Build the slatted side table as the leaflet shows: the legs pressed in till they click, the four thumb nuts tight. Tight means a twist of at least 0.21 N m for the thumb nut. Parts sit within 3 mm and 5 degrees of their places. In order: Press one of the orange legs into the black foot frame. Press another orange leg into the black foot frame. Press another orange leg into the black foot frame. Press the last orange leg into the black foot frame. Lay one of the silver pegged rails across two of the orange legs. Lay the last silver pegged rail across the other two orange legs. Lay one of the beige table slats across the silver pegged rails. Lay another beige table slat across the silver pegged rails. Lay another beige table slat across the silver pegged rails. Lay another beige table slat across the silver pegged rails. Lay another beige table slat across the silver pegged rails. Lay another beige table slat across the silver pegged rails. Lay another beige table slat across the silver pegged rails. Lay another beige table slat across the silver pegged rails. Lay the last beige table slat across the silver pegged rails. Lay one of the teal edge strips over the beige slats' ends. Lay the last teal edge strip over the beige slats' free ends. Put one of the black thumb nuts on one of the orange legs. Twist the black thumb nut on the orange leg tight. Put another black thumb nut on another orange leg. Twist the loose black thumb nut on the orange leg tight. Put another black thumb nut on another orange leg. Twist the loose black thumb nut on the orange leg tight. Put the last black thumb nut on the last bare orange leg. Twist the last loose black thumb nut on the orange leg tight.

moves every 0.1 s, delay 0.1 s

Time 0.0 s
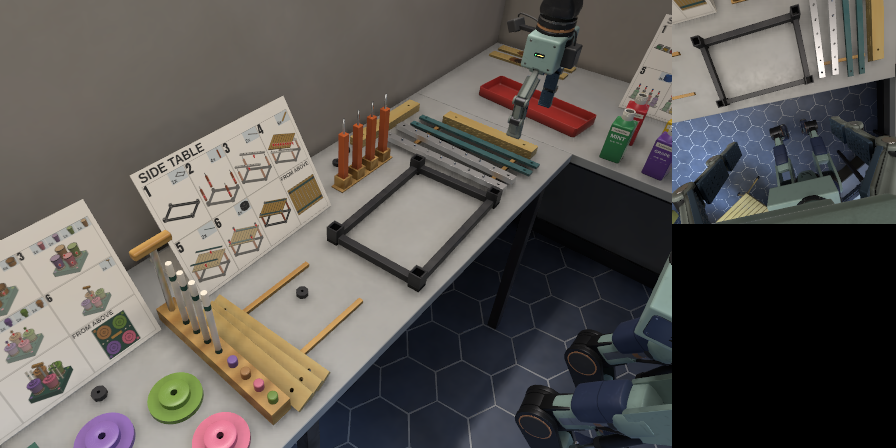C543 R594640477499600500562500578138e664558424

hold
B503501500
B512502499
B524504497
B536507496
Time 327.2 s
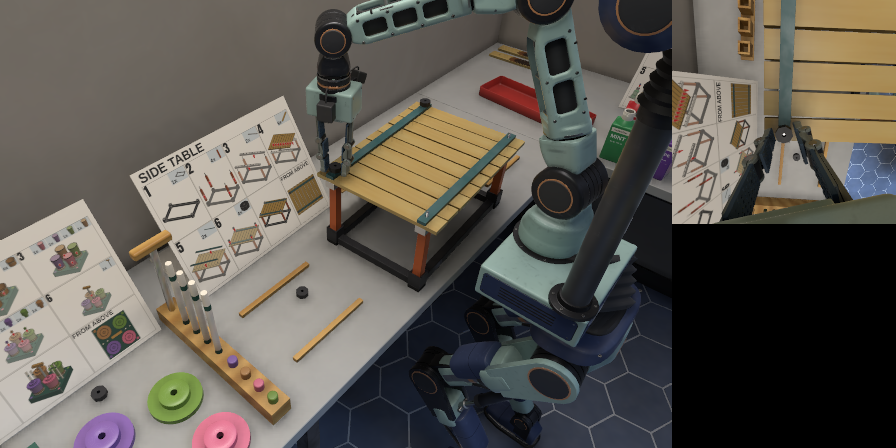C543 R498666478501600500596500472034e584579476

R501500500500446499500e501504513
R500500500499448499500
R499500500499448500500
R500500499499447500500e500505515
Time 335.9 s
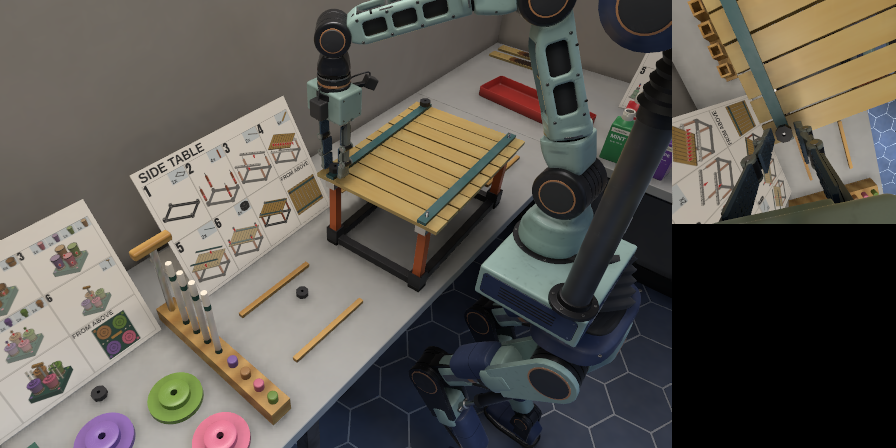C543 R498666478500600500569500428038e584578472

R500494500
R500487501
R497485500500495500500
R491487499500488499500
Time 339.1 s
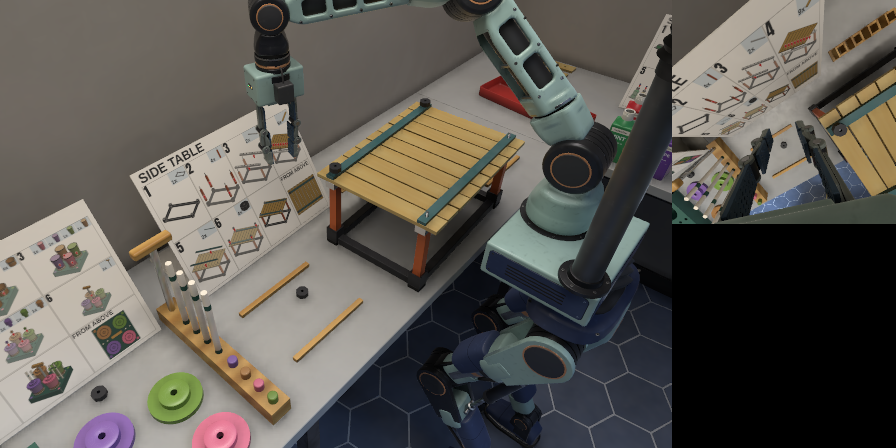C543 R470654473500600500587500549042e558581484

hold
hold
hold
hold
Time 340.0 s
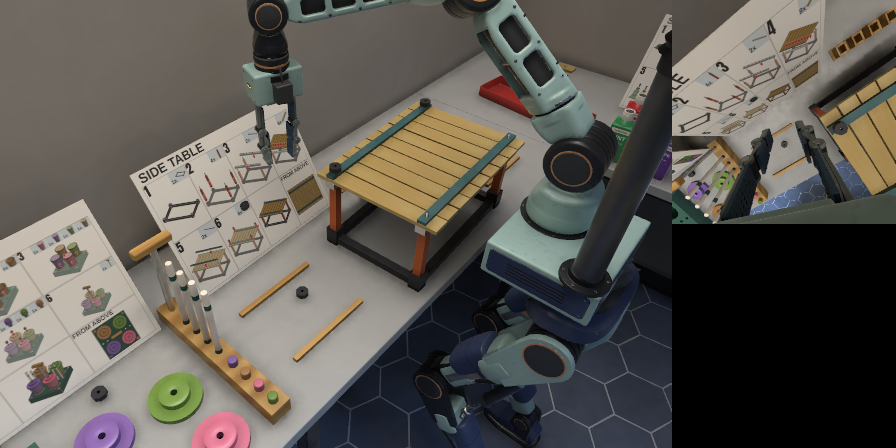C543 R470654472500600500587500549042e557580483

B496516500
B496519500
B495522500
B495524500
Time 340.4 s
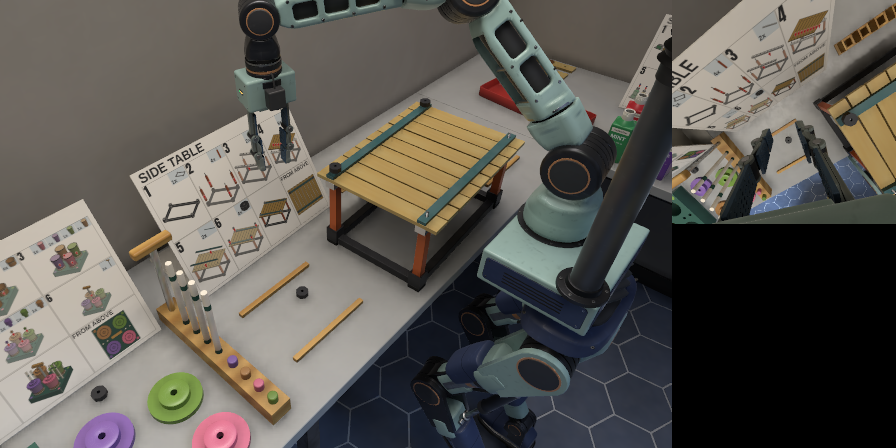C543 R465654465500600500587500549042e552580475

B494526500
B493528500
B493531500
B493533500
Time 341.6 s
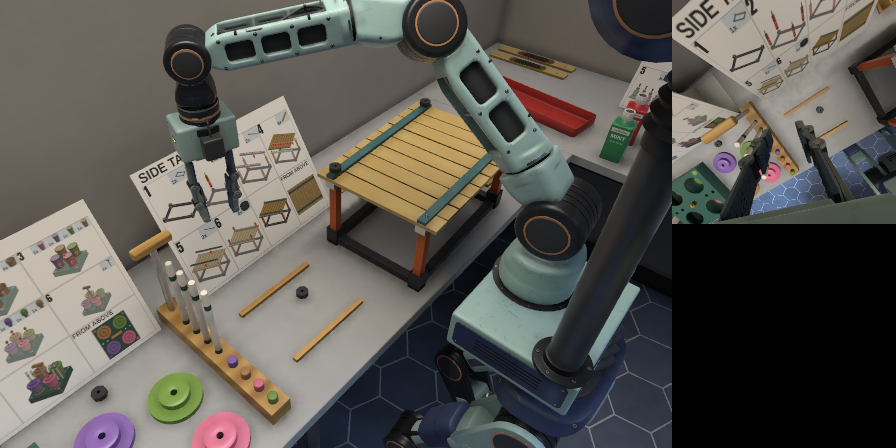C543 R444654425500600500587500549042e530580434

B491539500
B491539500
B492537500
B492535500
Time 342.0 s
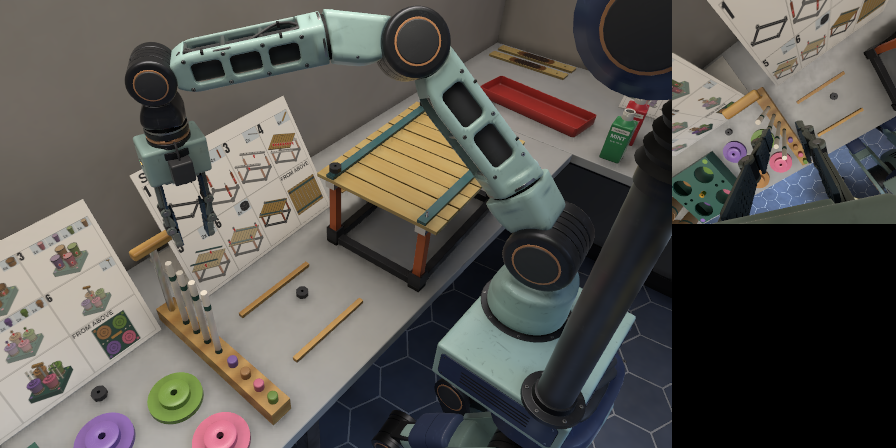C543 R436654412500600500587500549042e524580423

B492534500
B492534500
B493532500
B493530500
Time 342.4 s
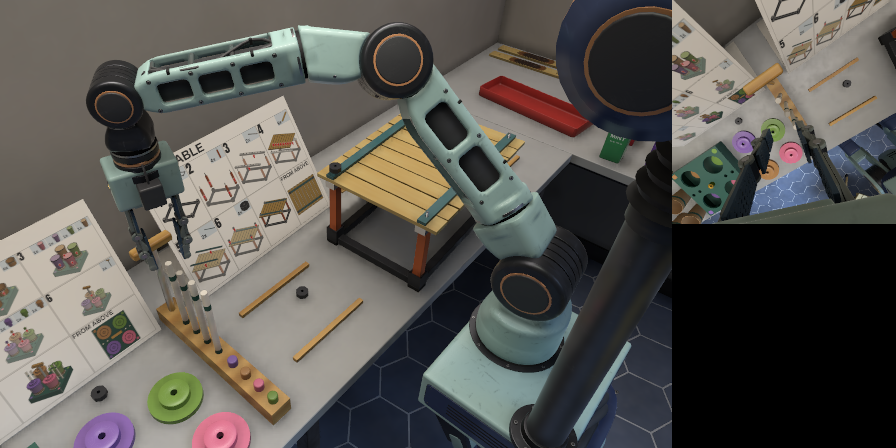C543 R429654398500600500587500549042e516580409

B494527500
B494526500
B495523500
B495520500
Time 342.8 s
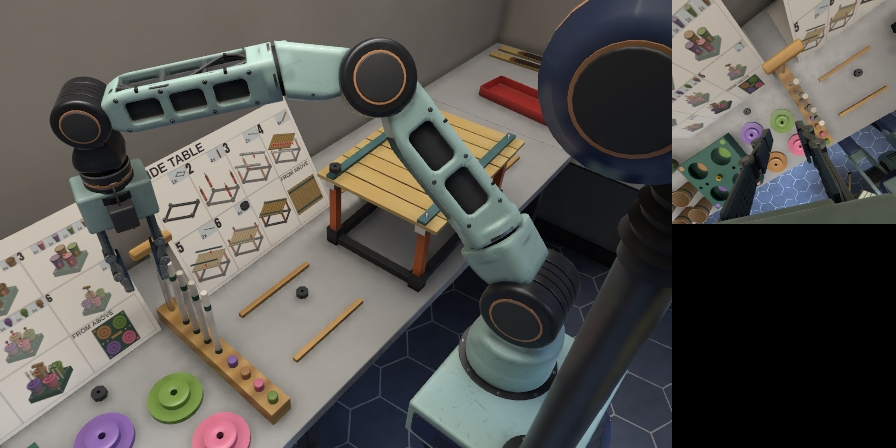C543 R423654387500600500587500549042e510580398

B496517500
B497514500
B498511500
B498508500
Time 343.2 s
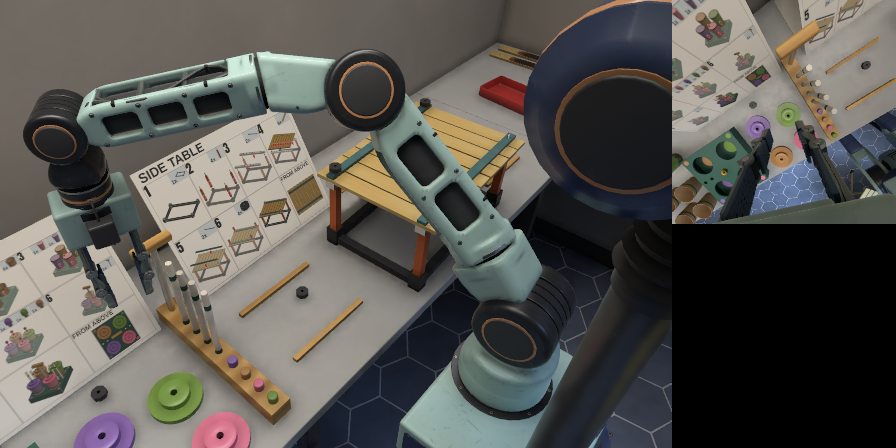C543 R419654380500600500587500549042e506580391

B499504500
hold
hold
R496495498
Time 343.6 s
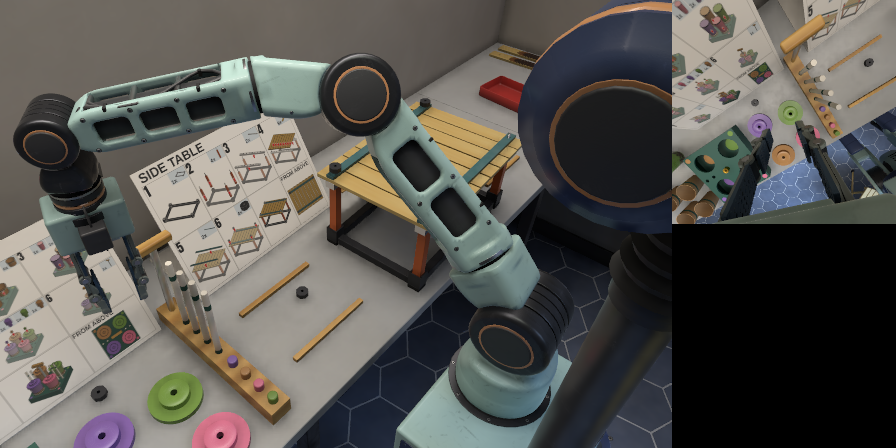C543 R418654378500600500587500549042e505580389

R491492495
R484499492
R479510491
R477525492
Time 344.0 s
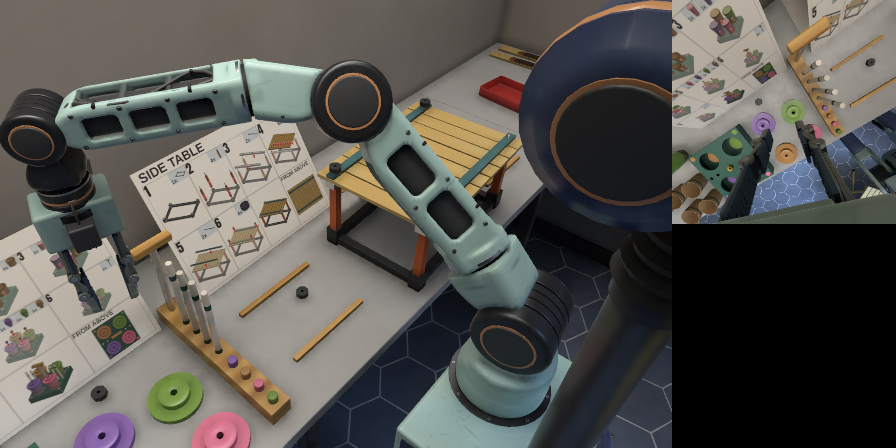C543 R413653376500600500587500549042e499584387

R477538494
R479546498
R481550500
R482552500e482529504
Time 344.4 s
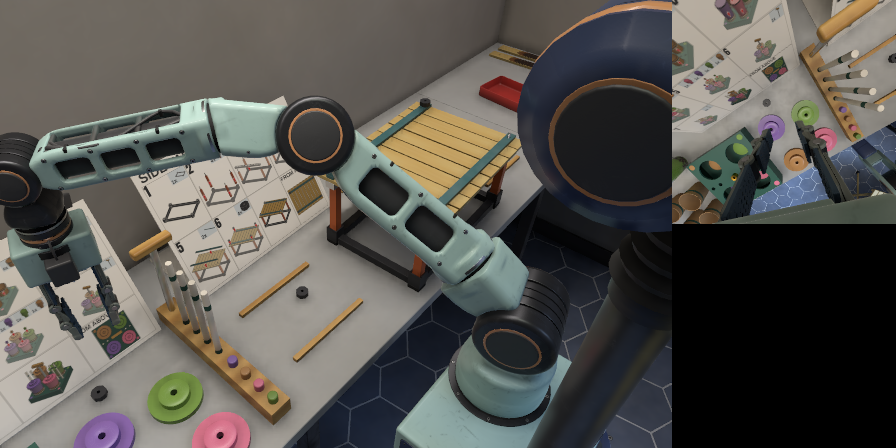C543 R404667374501600500587499549042e491593385

R483552501
R483552502
R484552502
R486545502
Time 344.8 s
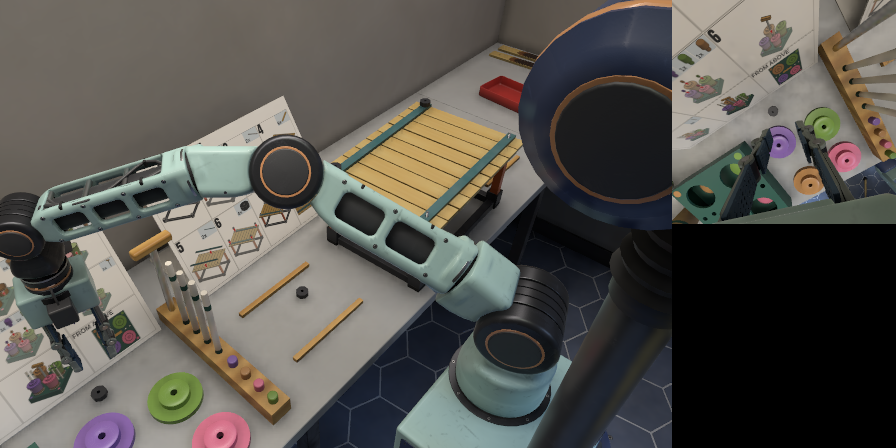C543 R397690374501600500587499549042e482607385

R489539502
R491529501
R494518501
R497510500
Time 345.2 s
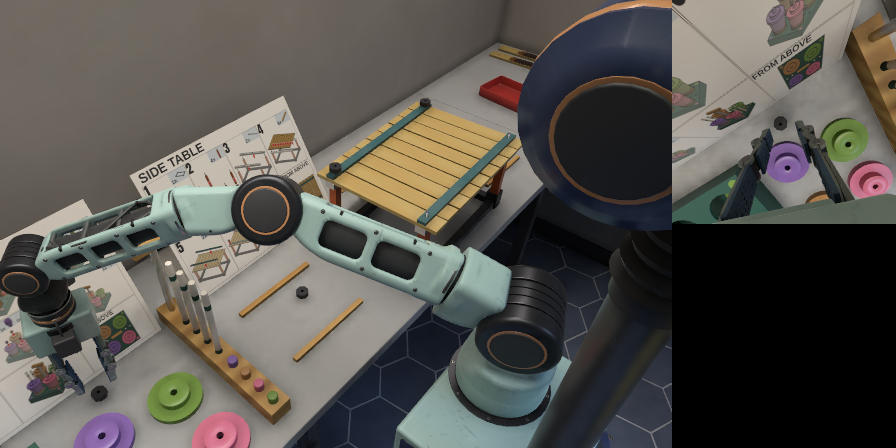C543 R391708375500600501587499549042e477620382

R498506500
hold
hold
hold
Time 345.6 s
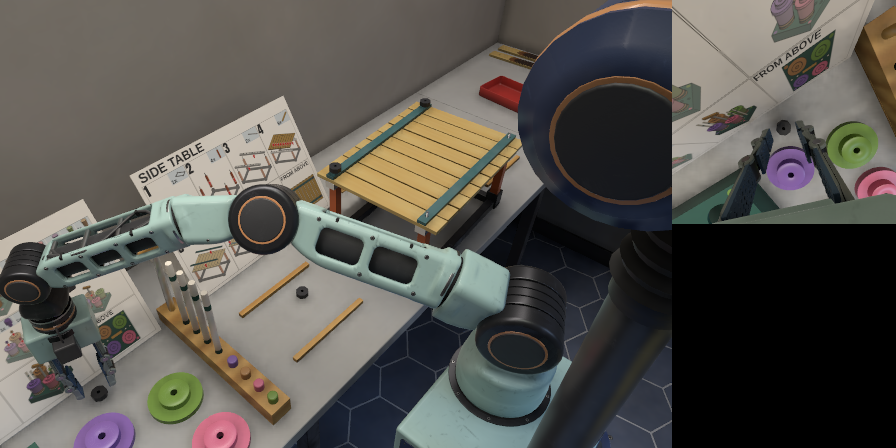C543 R391711375500600501587500549042e476621382

hold
hold
R500502500499493500500
R500504500499486501500
R500507500500481501500
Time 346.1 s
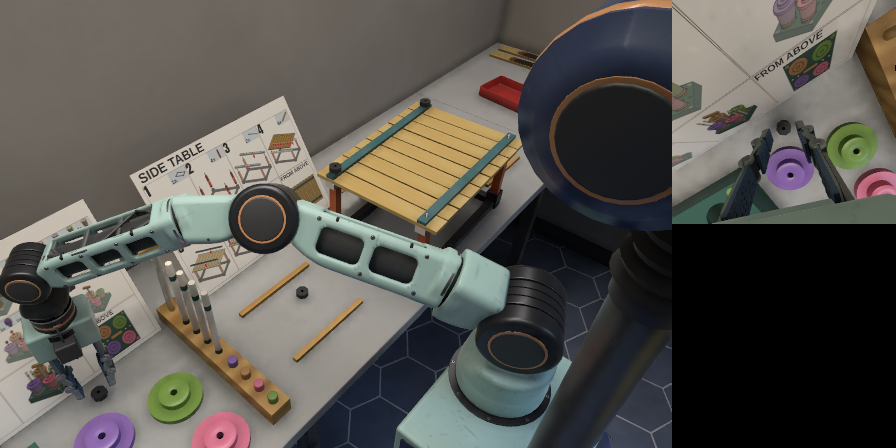C543 R391711375500600500585500553042e476621383

R500507500500480500500
R500510500500486500500
R500510500500493500500
R500508500500497500500e499508503
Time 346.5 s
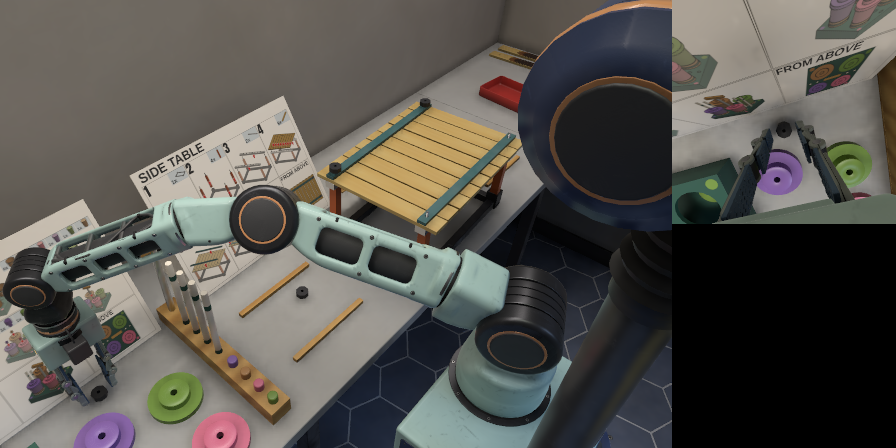C543 R391715375499600500568501574042e476623384

R500506500
hold
R500500500500500500460
R499500500500500500460
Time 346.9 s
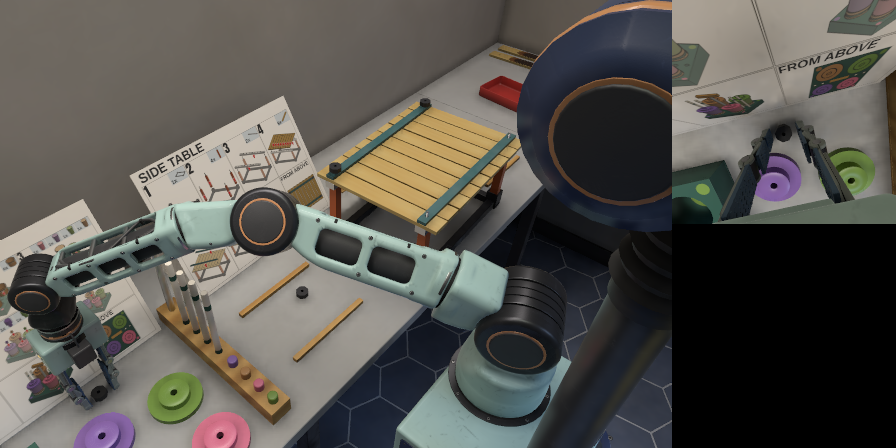C543 R391717375499600500567501575042e476625385

R500500500500500500460
R500500500
hold
hold
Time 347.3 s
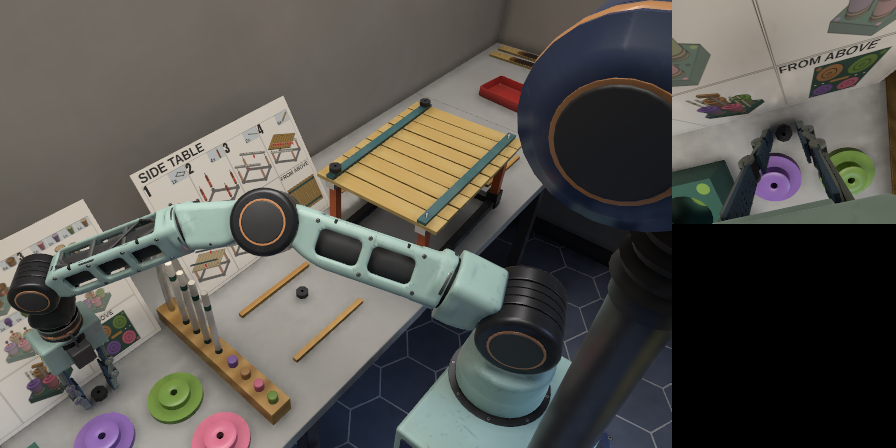C543 R391717375499600500567501575042e476625384

R500500499500500500460
hold
R500500500
hold
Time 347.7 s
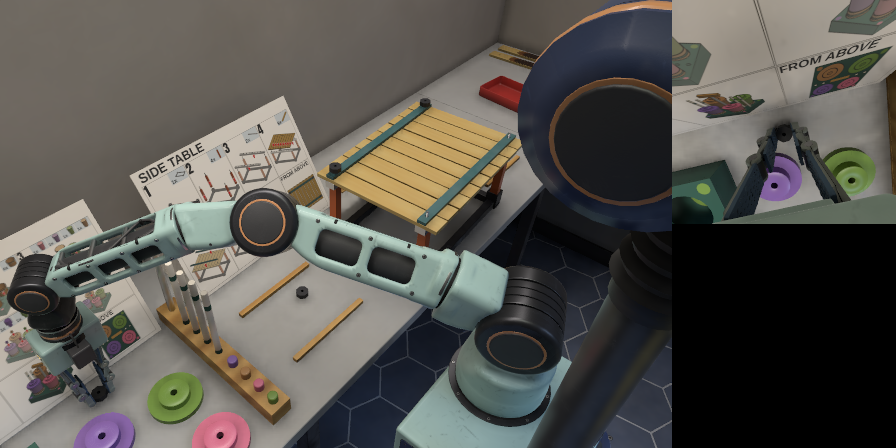C543 R391717375499600500567501575025e476625384

hold
hold
R502493500
R504486500
R510476499
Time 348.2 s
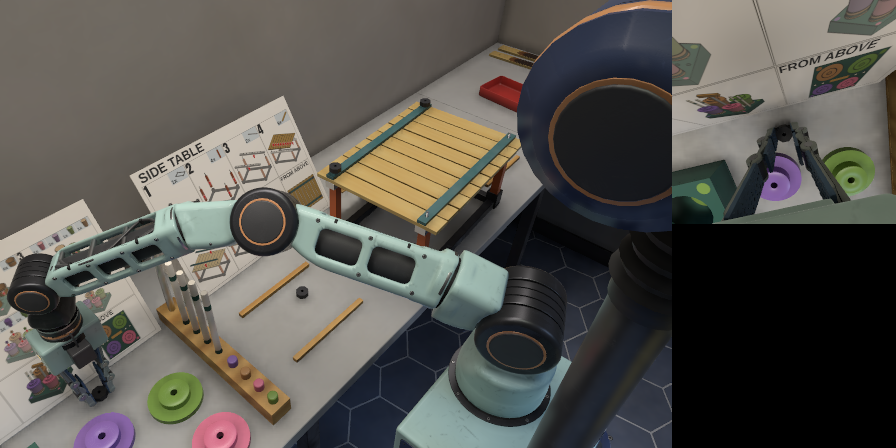C543 R391716375499600500567500575025e476624385

R516470498
R522461497
R525456497
R527452497
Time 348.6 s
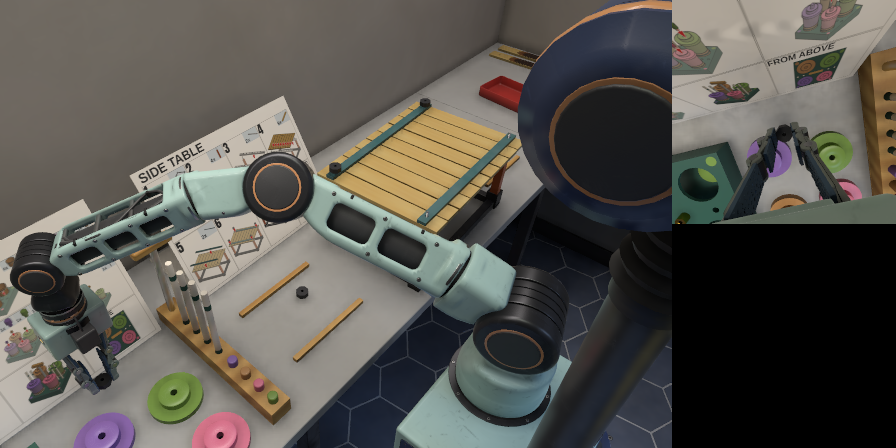C543 R397703374498600500567501575025e482611389

R527453497e524465507
R527453498e526467506
R528455500500499499500e527468504
R532459503500495499500
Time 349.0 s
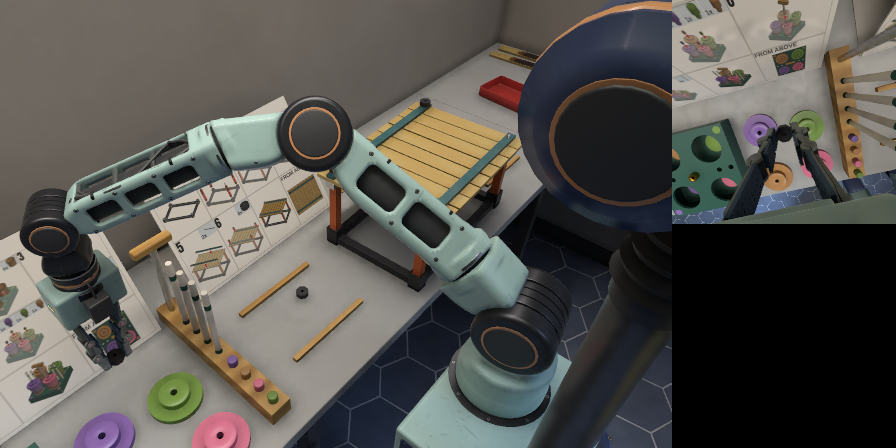C543 R409683373498600500567501575025e494593392

R537464507499491499500
R541469512499488499500
R544474515500486498500
R545479517500483498500e543477508
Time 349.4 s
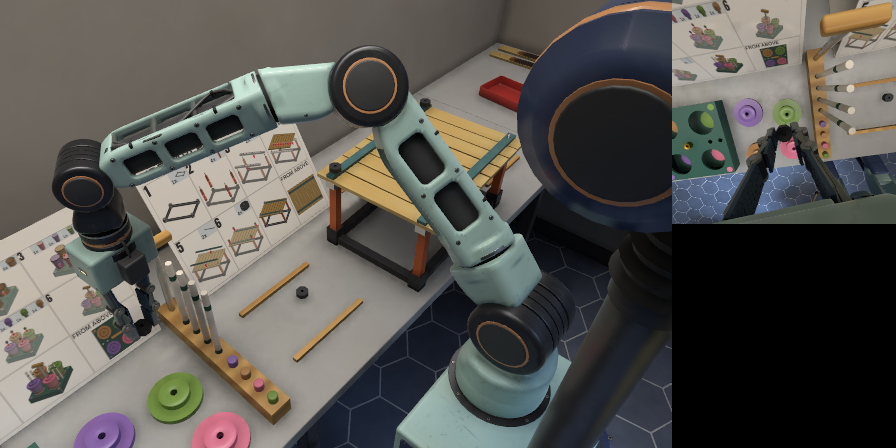C543 R424667376498600500557501582025e510578394

R546483520500481499500e545479507
R548486523500480499500e547480504
R547488522499480498500e545483501
R547491523499479498500e545485498
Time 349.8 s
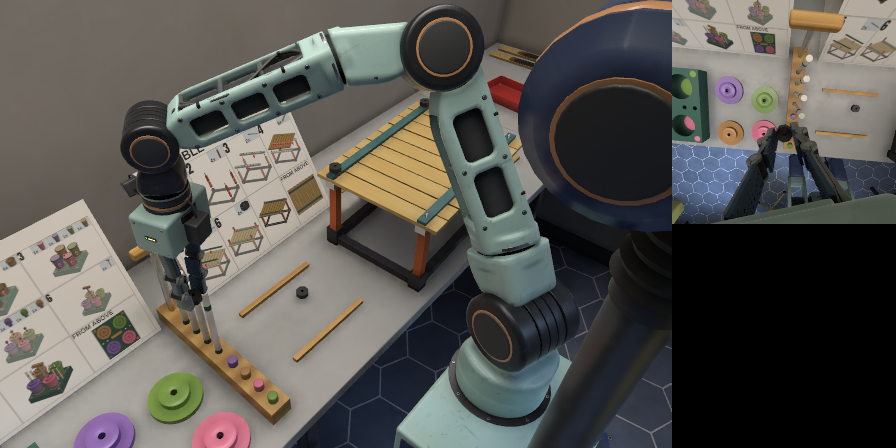C543 R444659385498600500534501594025e531568396

R547493524500478499500e545488496
R548494525500477499500
R548495526500477499500
R547497526499477499500e543500504
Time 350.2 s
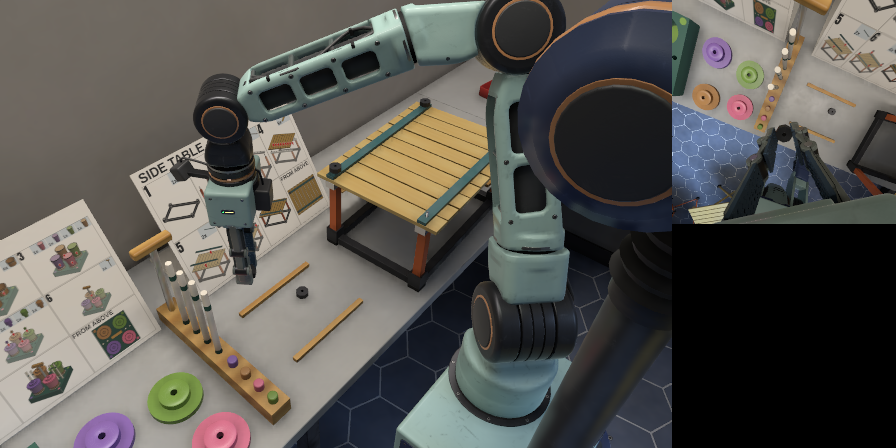C543 R465656395498600500502500600025e551562394

R547498527500476499500e545507513
R547499527500476499500
R547499527500476499500
R547499527500477499500
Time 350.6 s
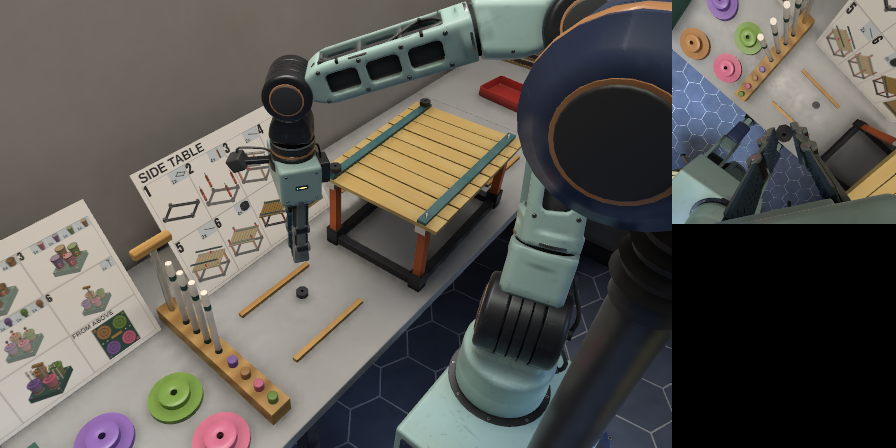C543 R485655406499600499467500595025e571564397

R547499528500476499500
R546499527500476499500
R546500527500477499500
R547500528500477499500
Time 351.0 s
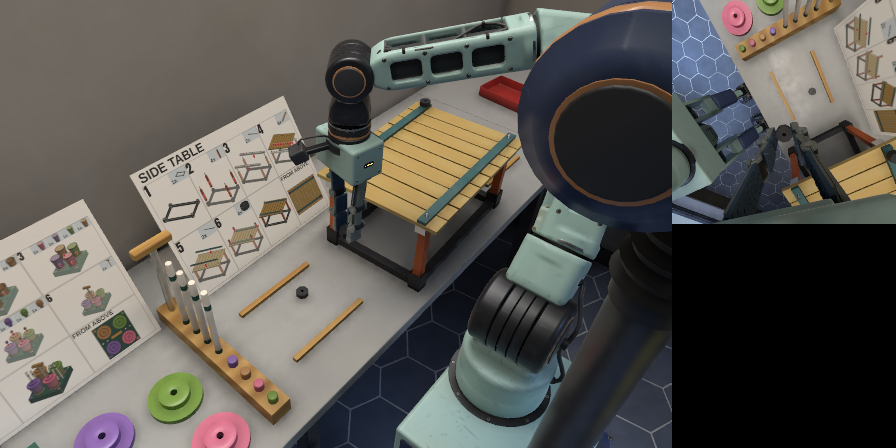C543 R505655418499600499437500578025e593574405

R546499528500476500500
R547499528500476500500
R546500527501477499500
R540502524501480499500
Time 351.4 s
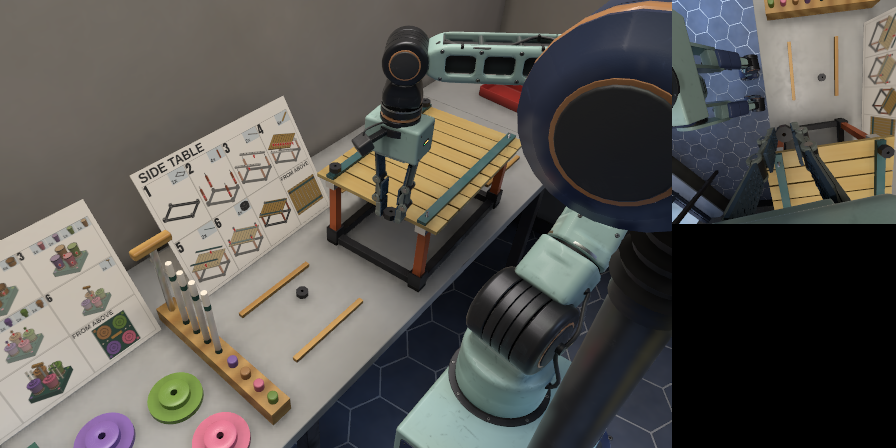C543 R528655431499600498412500548025e615592407

R533503520500483499500
R523504514500488499500
R514505509501493499500
R507505505501497500500
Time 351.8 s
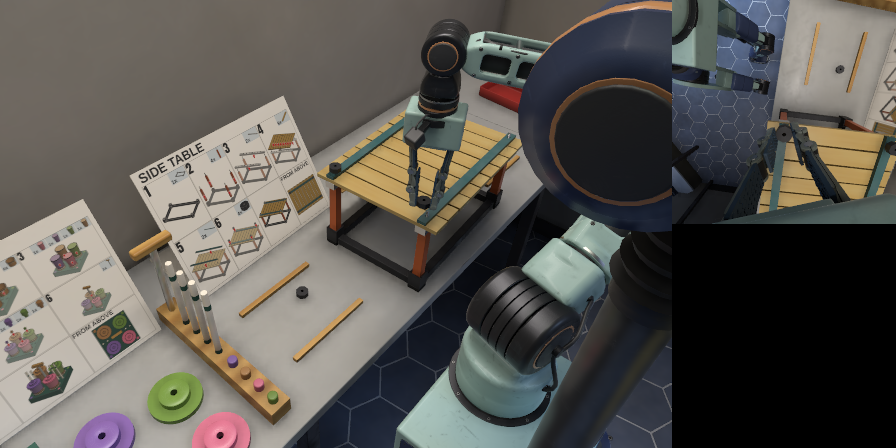C543 R540656438500600499404500528025e621599406

R503504502500499500500
hold
hold
hold
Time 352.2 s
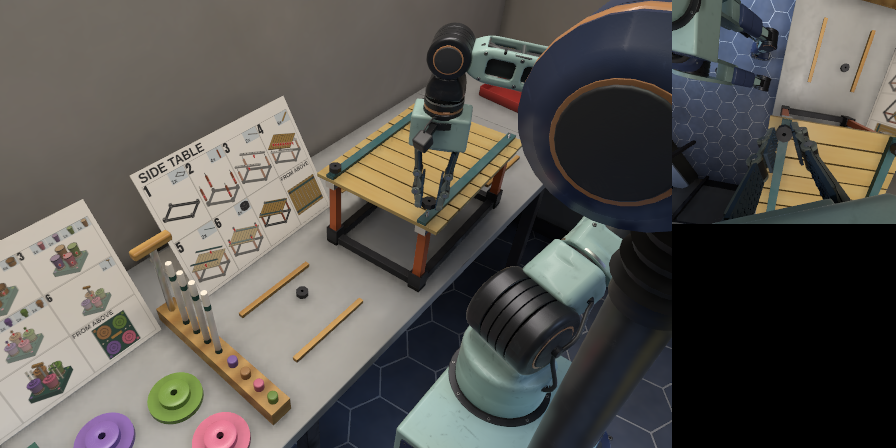C543 R542658439500600499403500525025e623601406

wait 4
R501506504
R502511507
R502511507
R501508504
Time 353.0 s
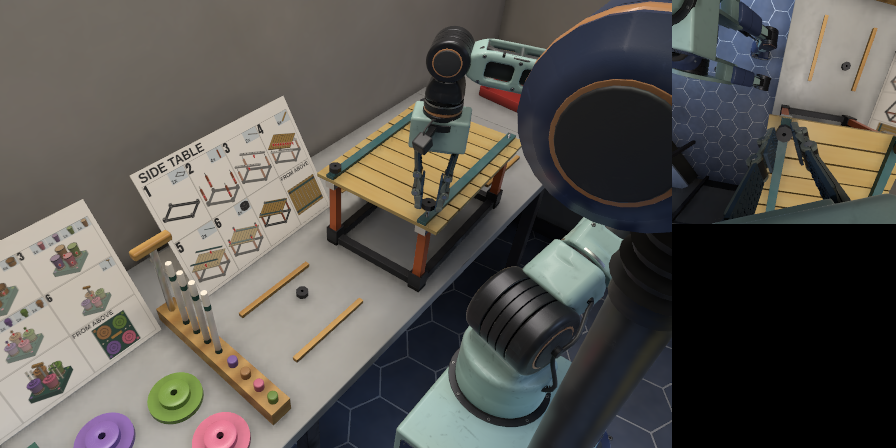C543 R542661441500600499403500525025e623603407

R501508502
R500508501
R500506500
R500505500
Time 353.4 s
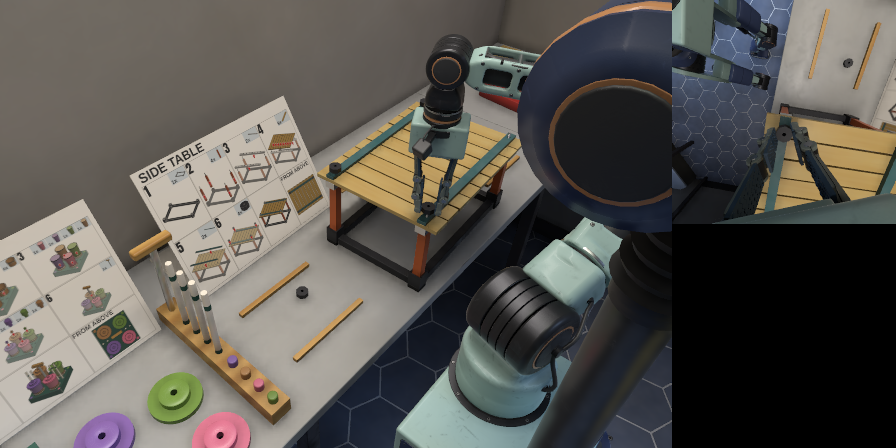C543 R543664442500600499403500525025e623604407

R500503500
hold
hold
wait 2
R500502500500510500500
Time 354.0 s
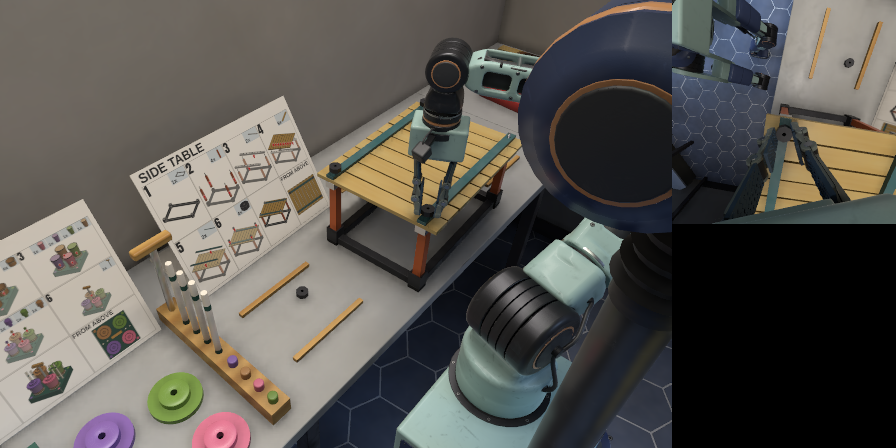C543 R543665442500600499403500525025e623604407

R500502500500523500500
R500502500500536500500e497483489
R500502500500546500500
R500502500500551500500
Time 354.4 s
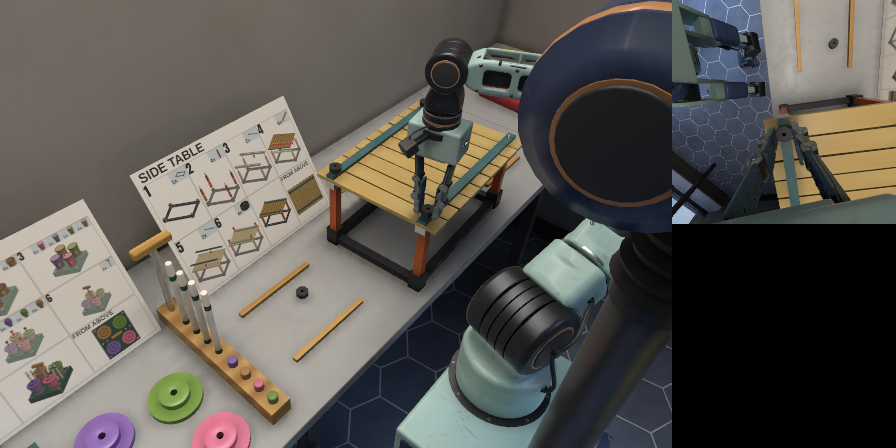C543 R543665442500600499427500568025e622596403

R501502500500552500500
R501503499500552500500
R501503499499551499500e485473482
R501503499499552499500
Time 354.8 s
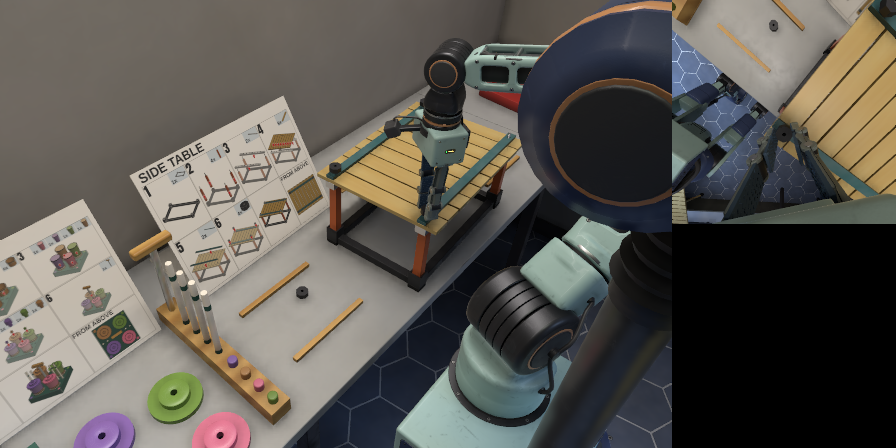C543 R542665442500600500485500599025e618586396

R501503499499552499500
R501503498499553499500
R501503498499551499500e476475482
R501503498499552499500
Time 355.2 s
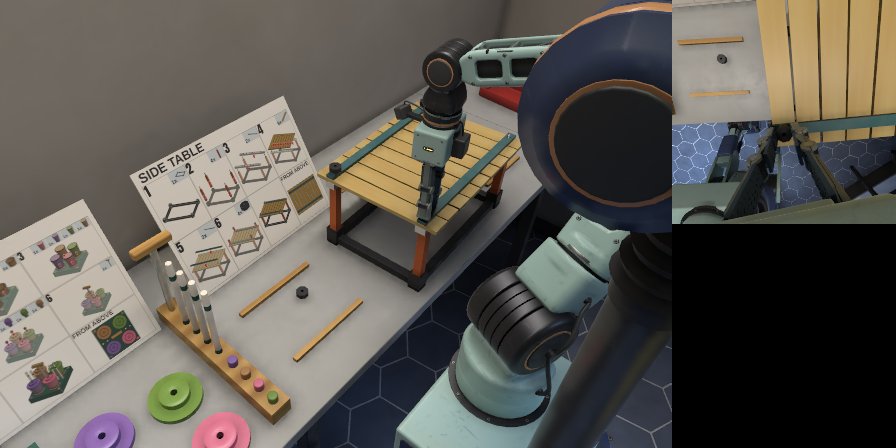C543 R543665442499600500558501581025e609574388

R501504497499552499500
R501504497499553499500
R501504497499552499500
R500504497499551499500e464482486
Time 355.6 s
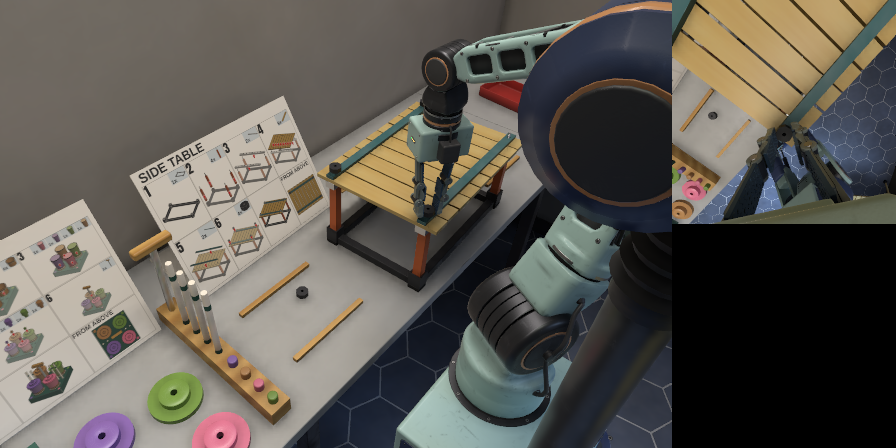C543 R543665443499600500598501518025e596564379

R500504497499552499500e463485487
R500504496498552499500
R500504496499552499500
R500505496499552499500
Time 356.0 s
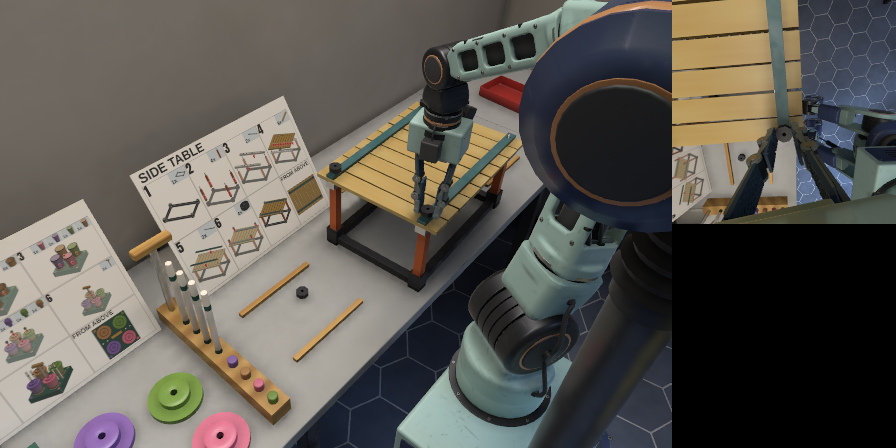C543 R543665443499600500583500444025e580557372

R500505496499552499500e466495493
R500505497499551498500e477497496
R500505497499552499500e485499498
R500505497499551499500
